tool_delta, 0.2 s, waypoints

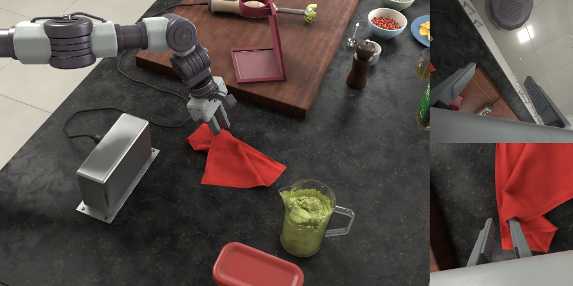R 46 1017 954, 36 93 -9, -44 8 -90, 28. L -359 708 1266, 0 100 0, -36 0 93, 104. Camera 1025, 2 74 67, 100 -2 0

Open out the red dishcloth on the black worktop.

R520514471499504502500 L500499500500500500500
